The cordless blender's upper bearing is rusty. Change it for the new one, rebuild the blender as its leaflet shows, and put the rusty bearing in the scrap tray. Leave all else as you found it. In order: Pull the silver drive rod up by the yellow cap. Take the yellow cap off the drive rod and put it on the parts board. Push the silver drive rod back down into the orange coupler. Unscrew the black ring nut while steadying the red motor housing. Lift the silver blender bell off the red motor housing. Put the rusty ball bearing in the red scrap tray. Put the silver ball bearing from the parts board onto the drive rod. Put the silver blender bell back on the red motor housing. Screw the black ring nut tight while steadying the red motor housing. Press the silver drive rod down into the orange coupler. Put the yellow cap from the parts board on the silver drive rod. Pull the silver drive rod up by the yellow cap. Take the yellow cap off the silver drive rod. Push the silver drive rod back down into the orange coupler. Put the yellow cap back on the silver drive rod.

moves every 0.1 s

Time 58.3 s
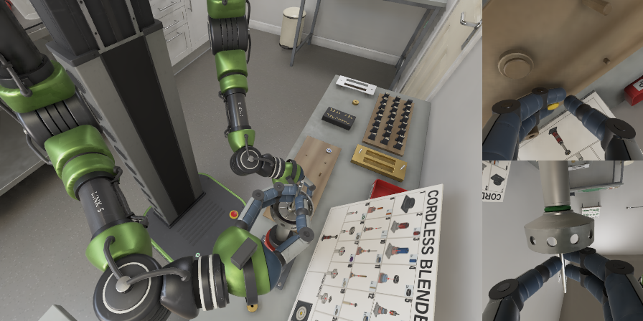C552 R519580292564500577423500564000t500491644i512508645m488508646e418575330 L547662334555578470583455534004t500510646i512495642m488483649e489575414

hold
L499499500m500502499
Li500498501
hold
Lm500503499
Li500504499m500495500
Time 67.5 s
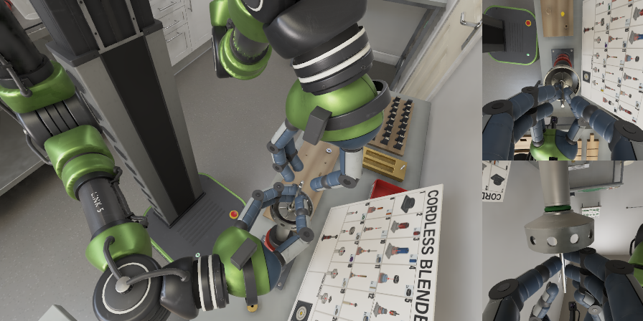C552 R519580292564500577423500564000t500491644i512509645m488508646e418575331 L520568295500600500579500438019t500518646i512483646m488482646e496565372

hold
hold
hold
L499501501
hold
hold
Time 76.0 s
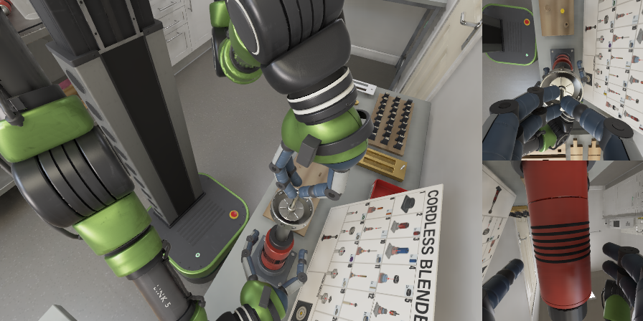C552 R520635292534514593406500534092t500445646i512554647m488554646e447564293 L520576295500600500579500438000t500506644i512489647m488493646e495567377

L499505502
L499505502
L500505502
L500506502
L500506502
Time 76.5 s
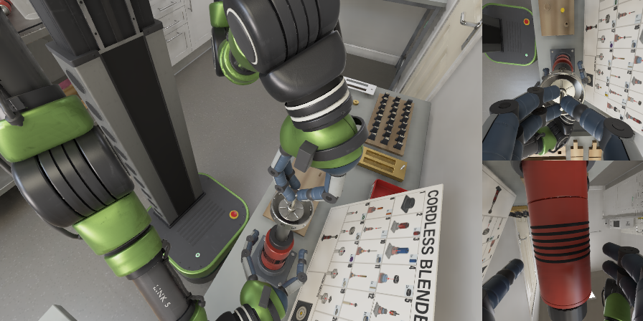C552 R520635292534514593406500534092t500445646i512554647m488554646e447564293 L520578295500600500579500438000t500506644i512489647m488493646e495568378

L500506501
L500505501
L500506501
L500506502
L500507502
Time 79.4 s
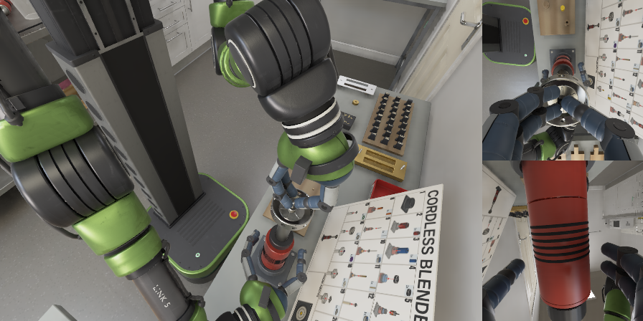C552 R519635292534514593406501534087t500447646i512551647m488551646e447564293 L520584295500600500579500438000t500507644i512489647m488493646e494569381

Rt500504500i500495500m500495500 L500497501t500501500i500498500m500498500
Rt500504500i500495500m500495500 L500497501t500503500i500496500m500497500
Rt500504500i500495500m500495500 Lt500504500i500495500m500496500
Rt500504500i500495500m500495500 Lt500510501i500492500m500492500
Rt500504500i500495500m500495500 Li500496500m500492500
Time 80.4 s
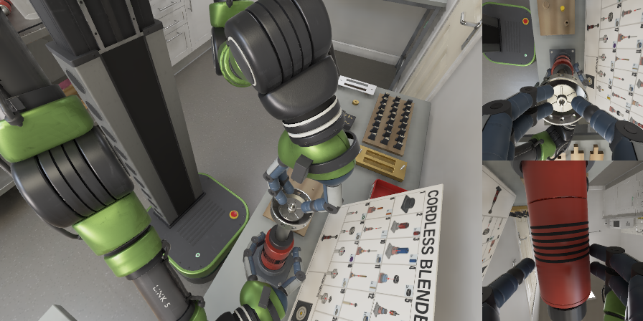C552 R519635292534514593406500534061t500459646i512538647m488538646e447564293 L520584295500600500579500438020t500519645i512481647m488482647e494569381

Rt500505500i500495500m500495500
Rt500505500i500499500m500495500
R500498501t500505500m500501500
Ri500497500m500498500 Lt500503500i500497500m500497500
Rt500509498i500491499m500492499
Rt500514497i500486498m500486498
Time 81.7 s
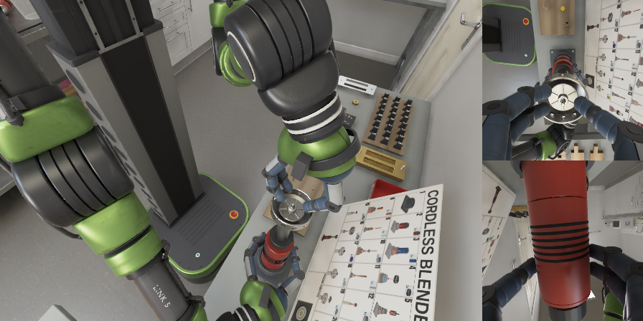C552 R519635292534514593406500534053t500465645i512535647m488535646e447564293 L520582295500600500579500438026t500522645i512479646m488479647e494568380

L488491507
L485495509
L485499508
hold
L494501504
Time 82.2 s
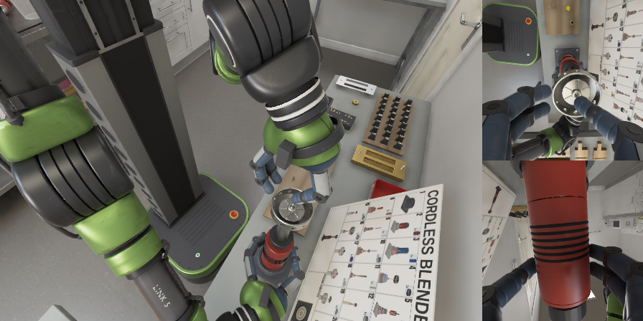C552 R519635292534514593406500534053t500465645i512535647m488535646e447564293 L515580297500600500579500438026t500522645i512479646m488479647e493569381

hold
hold
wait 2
L500500502
L500502501
hold
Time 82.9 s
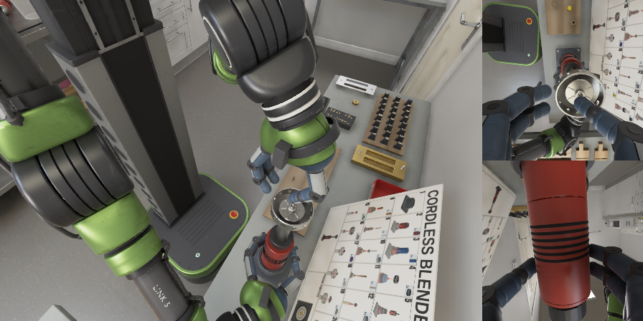C552 R519635292534514593406500534053t500465645i512535647m488535646e447564293 L515581297500600500579500438026t500522645i512479646m488479647e493569382

L500502501
L500502502
L500502502
L500502502
L500503502t500501500
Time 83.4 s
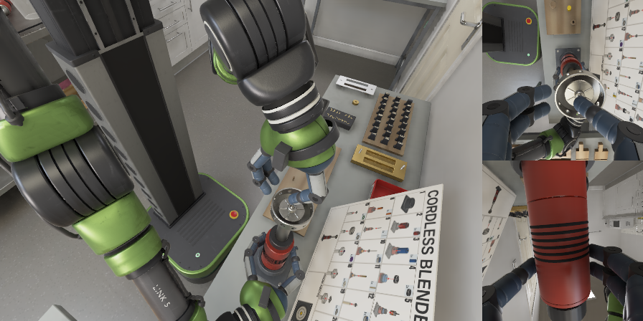C552 R519635292534514593406500534053t500465645i512535647m488535646e447564293 L515581297500600500579500438026t500521645i512479646m488479647e493569382

hold
L500504502
L500504502
L499504502t500502501
L500499501500500500500
R500499501
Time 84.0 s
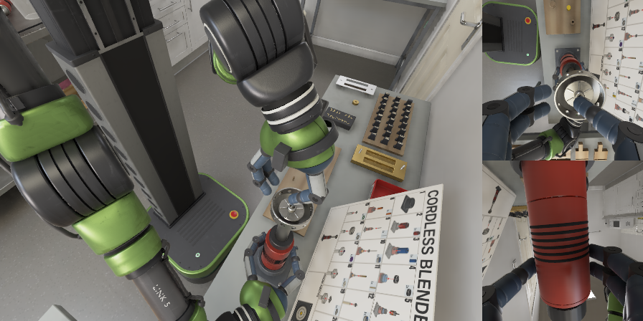C552 R519635292534514593406501534053t500465645i512535647m488535646e447564293 L515582297501600499579499438026t500521645i512479646m488479647e493569383

hold
Lt500502501
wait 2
L499495502
L499490502
L499489501t500501500
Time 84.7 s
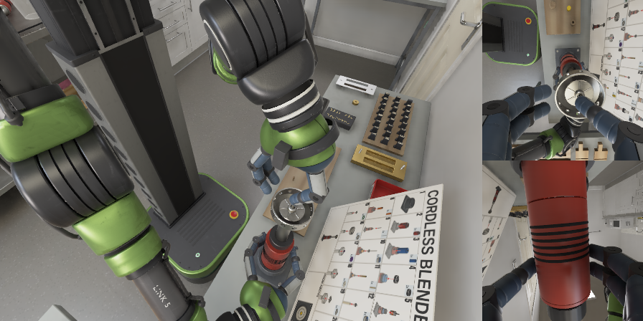C552 R519635292534514593406500534053t500465645i512535647m488535646e447564293 L515581297501600499579499438028t500524646i512479646m488479647e493569382

Lt500499500
hold
L500499502
hold
hold
L505493508t500508499i500492500m500492500
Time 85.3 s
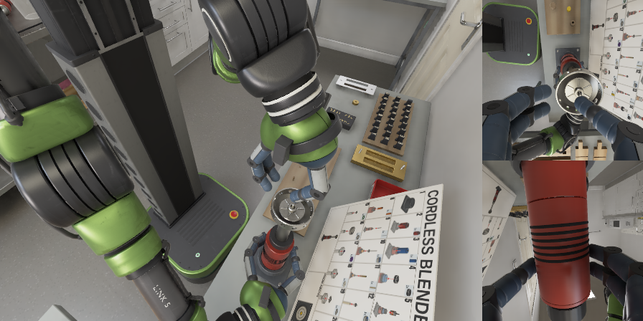C552 R519635292534514593406500534053t500465645i512535647m488535646e447564293 L515579297500600499578499438027t500523646i512479646m488479647e493569381

L511488515t500516499i500483500m500484500
L522490529i500485500m500485500
L531497541
L537509546497500503500
L536520544493500506500
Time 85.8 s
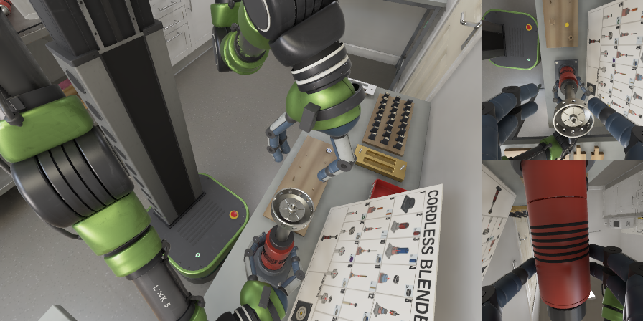C552 R519635292534514593406500534053t500465645i512535647m488535646e447564293 L525578310499600498578499438058t500538645i512463647m488463647e495571388

L527530530488500510500
L516536514484500513500
L508539501481500515500
L504541495480500515500
L502541492480500515500
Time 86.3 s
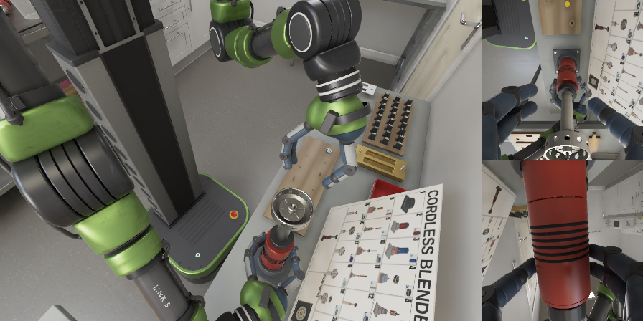C552 R519635292534514593406500534053t500465645i512535647m488535646e447564293 L530593313481595476578500438059t500539645i512463646m488463647e492574407

L501541491480500515500
L500541490481500515500
L499542488481501515500
L493542482484505513500
L486540475487509510500
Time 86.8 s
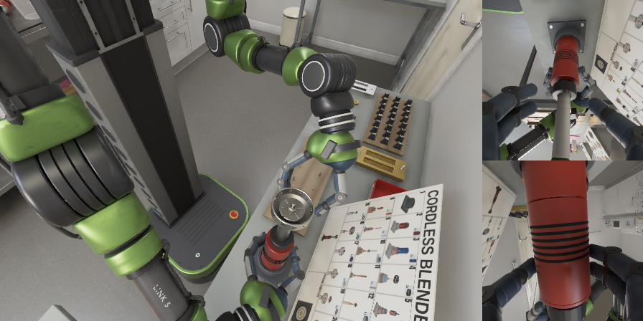C552 R519635292534514593406500534053t500465645i512535647m488535646e447564293 L529609307462581455576500435059t500539645i512463646m488463647e489575415

L480535470492513507500
L477530468496515504500
L478523471498514501500
L481517476499512500500
L487510485
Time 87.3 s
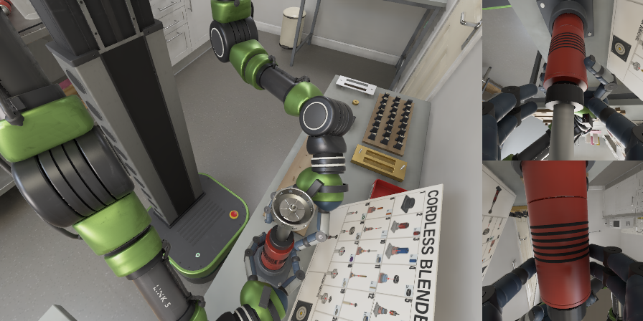C552 R519635292534514593406500534053t500465645i512535647m488535646e447564293 L521620296451577459563499423059t500539645i512463646m488463647e493574407

L493505493
hold
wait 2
Lt500496500i500504500m500504500
R499499501500501500500 L500500501500499500500t500495500i500505500m500505500
Li500505500m500505500
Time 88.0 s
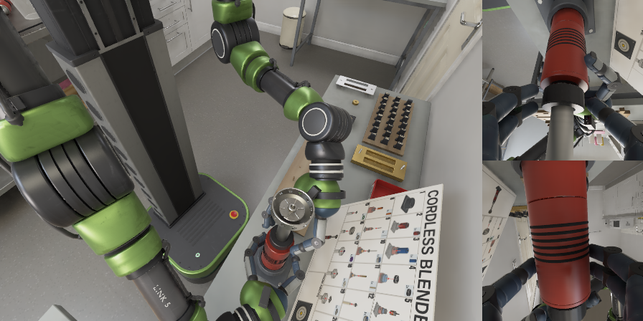C552 R519635292534514593406500534053t500465645i512535647m488535646e447564293 L520620294450577460562499422054t500536645i512465647m488465647e494574405

R499499502 L501500500500498500500t500495500i500505500m500505500
R499499502500501500500 L500500501500498500500t500495500i500505500m500505500
R499499502500502500500 L500499501500497500500i500505500m500505500
R499499501500504500500 L499499502500493500500t500496500i500505500m500501500
R499499501500507500500 L499499502500488500500i500502500m500502500
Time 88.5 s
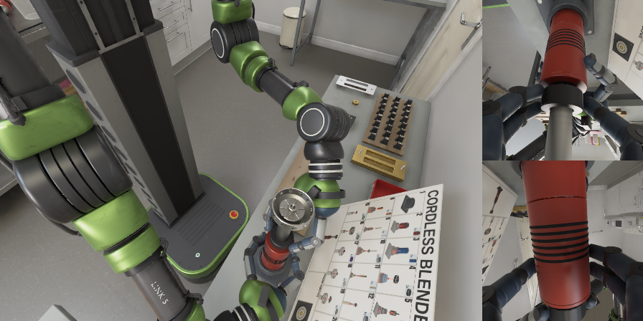C552 R519635292536514592407500536053t500464645i512535647m488535646e445565295 L520621294452577458565499424044t500531645i512471647m488470647e493574406

R498499502500511500500 L498500502500479500500t500491498i500506498m500507498
R497499502500515500500 L497500503500472500500t500485496i500510497m500512497
R497499503500518500500 L496500503500466499500t500484495i500512497m500513497
R497499502500519500500 L496499502499464499500t500484495i500513497m500514497
R497499502500520500500 L496499502499463499500
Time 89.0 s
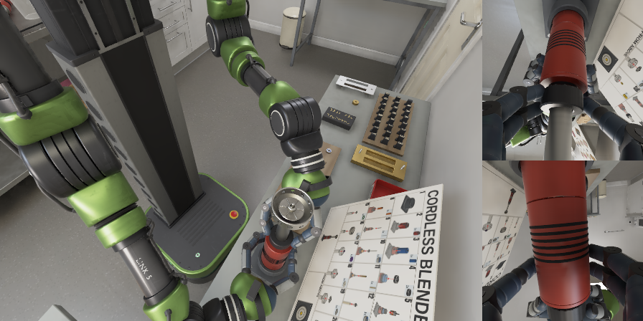C552 R519635293552514584415500553053t500464645i512535646m488535646e434571308 L520621295470577444588500452040t500529645i512472646m488471646e489575414

R498499502500520500500 L497500501499463500500
R498499503500520499500 L497500501499462500500i500511498m500512497
R498499503500520499500 L497499501499462499500
R498499503500520500500 L497499501499461499500
R498499503500520500500 L497499500500462499500
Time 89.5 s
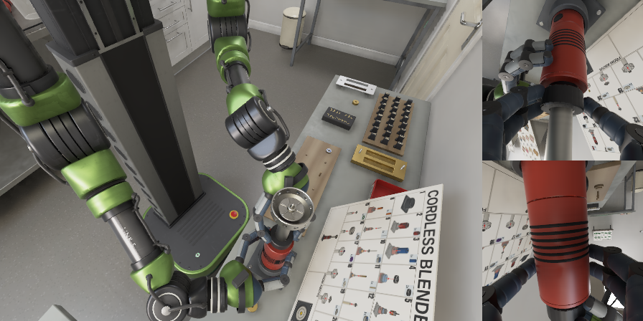C552 R519635293573514567432501573053t500464645i512535646m488535646e424574322 L519621294502577436600499502040t500529645i512472646m488472646e489575415

R498499503500520500500 L497500500500462499500
R498499503500520499500 L497500499500462499500
R498499503500520499500 L497500499500462500500
R498499503500520500500 L496499499500462500500i500512497m500512497
R498499503500520500500 L496499498500462500500
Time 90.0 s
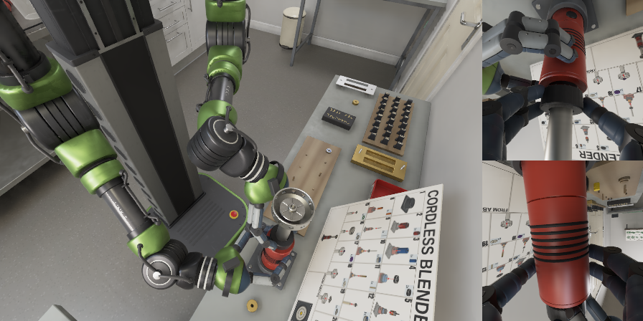C552 R519635293588514545454501589053t500464645i512535646m488535646e414574333 L519621294534576445586499551038t500528644i512473646m488472646e489574402

R498499503500519500500 L496499498501463500500
R498499503500517500500 L497499499501467500500
R498499503500514500500 L498499499501473500500
L499499500501482500500
hold
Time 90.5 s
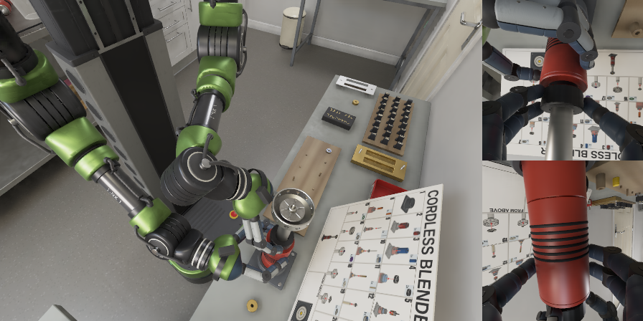C552 R519635293596514526474501597053t500464645i512535646m488535646e407573338 L519620294554576464557498582040t500529644i512472646m488472646e487571386

hold
hold
hold
hold
L500500501500501500500t500492499i500506499m500507499
R499499501500499500500 L500500501499503500500t500501500i500501500m500501500
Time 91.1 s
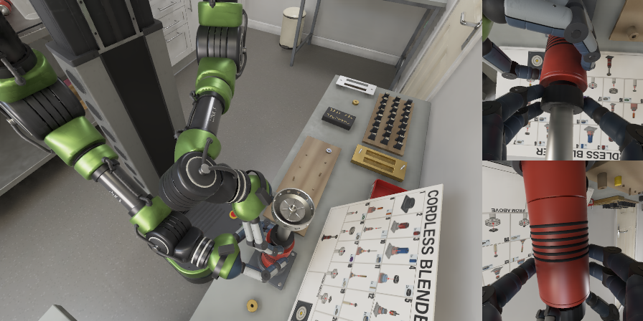C552 R519635293596514525475501597053t500464645i512535646m488535646e406573338 L519620294554577466555498583041t500530645i512472646m488472647e487570384

R499499500500495500500 L500500502499510500500t500501500i500499500m500498500
R499499499500490499500 L501500502500520500500t500502500i500497500m500497500
R500499498500484499500 L503500503500533500500t500503500i500496500m500496500
R502499498500478500500 L504499504500544500500t500507500i500492500m500492500
R502499498500473501500 L504499505500552500500
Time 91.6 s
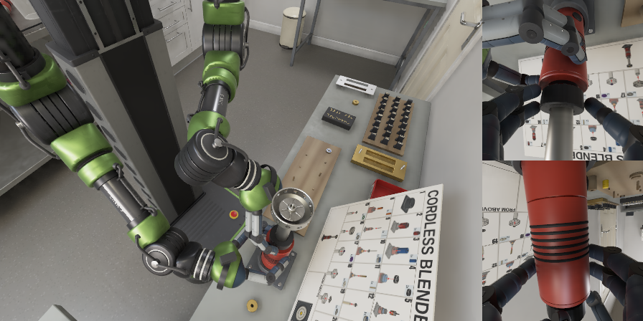C552 R519635293590513541458501591053t500464645i512535647m488535646e412574336 L519621294537577448582499558053t500536645i512466646m488466647e488573396

R502499498500471501500 L504499505500555500500m500495500
R501499498500470501500 L503499504499557500500t500502501
R501499498500471501500 L503499503499556500500
R502499498500472500500 L503498502498553499500
R502499498500474500500 L504497501497548499500
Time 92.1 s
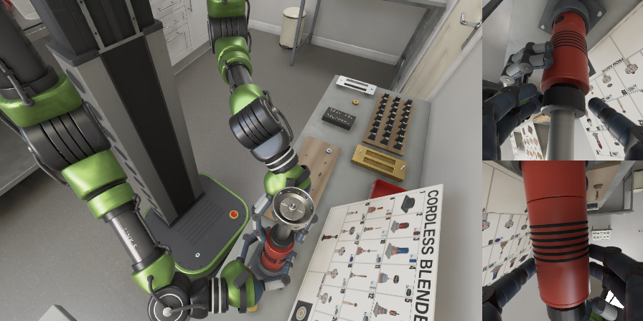C552 R519635293567514573427501568053t500464645i512535647m488535646e425574321 L519621294491578438599500485059t500539646i512462646m488462647e489575415

R502499498500476500500 L505497500497545499500
R501499498500477500500 L505497500497543500500
R501499499500477500500 L505497499498543499500
R502499499500479500500 L505497498498540499500
R502499499499481500500 L504497497498536499500
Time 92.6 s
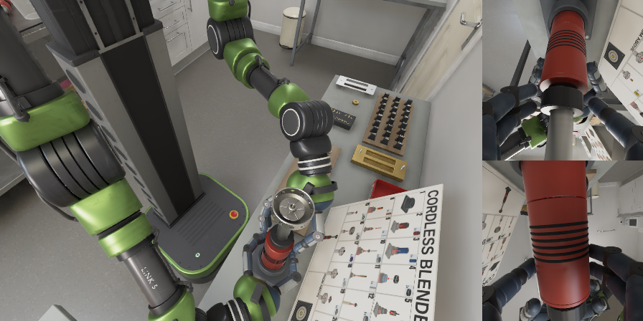C552 R519635292542513590410501543053t500464645i512535647m488535646e439569302 L520621294458577453575500433059t500539646i512462646m488462647e491575410

R501499500499486500500 L502497498498526500500
hold
L499498501499507500500
L499499502
Rt500516498i500485497m500485497
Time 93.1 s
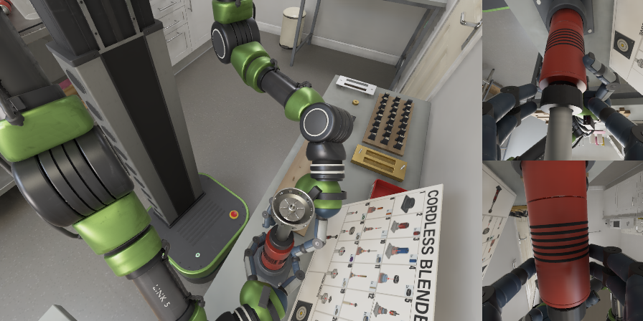C552 R519635292534514593406501534053t500464645i512535647m488535646e447564293 L520621294450577460561499421059t500539646i512462646m488462647e494574405

hold
hold
L499499501500499500500t500495500i500505501m500505500
R500499501500501500500 L499499501500498500500
Lt500495500m500505500
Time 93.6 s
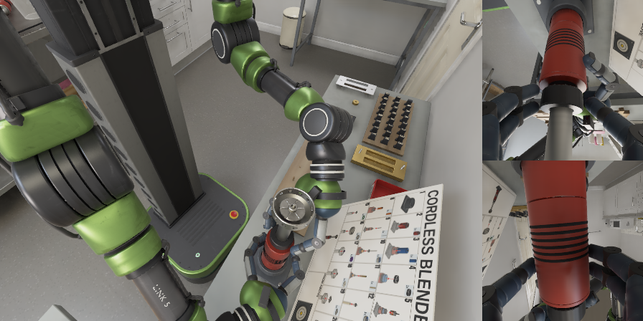C552 R519635292534514593406501534053t500464645i512535646m488534646e447564293 L520621294450577459562499422052t500535646i512466647m488466647e494574405

L499499501500498500500t500495500i500505500m500505500
R499499502500501500500 L499499501500498500500t500495500i500505500m500505500
R499499502500502500500 L499499501500497500500t500495500i500506500m500506500
R499499502500504500500 L499499501500493500500t500494500i500506500m500506500
R499499502500506500500 L499499502500488500500t500496499i500503499m500503499
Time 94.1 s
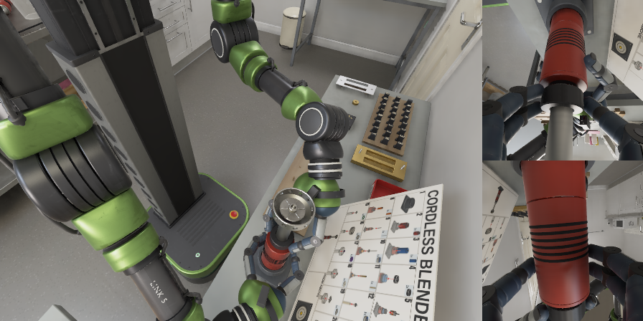C552 R519635292537514592407501537053t500464646i512534646m488534646e445565295 L520620294452577457566499425043t500531646i512471647m488471647e493574406

R498499502500511500500 L498500502500479500500t500490497i500507498m500507498
R498499502500515500500 L497500503500471500500t500484495i500512497m500512497
R497499502500518500500 L496500503500466500500t500483495i500513497m500513497
R497499502500519500500 L496500503500464500500i500514497m500514497
R498499502500520500500 L496499502499463500500
